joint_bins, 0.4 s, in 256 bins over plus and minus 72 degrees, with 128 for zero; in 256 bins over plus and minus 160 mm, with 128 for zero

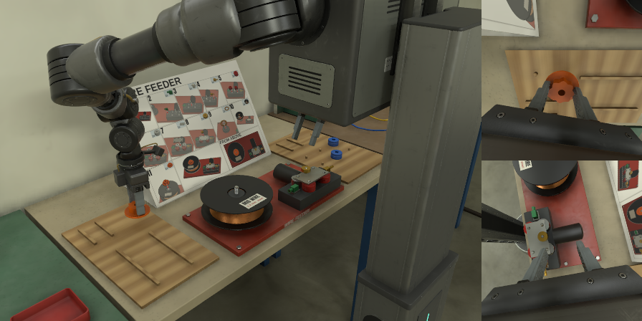R joints 75 54 -121 117 -31 -9 -131, 367 -238 159, -1 45 -89, 100 2 0, 56. L joints 69 29 -109 77 -57 -12 36, 516 270 80, 1 0 -100, -98 20 -1, 45. Torso joints 939. Base. Camera -414 755 731, 65 -61 -46, -69 -73 -1

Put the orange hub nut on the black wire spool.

128 128 128 128 128 128 128 129 134 126 134 157 111 119 157 80 128 128 128 128
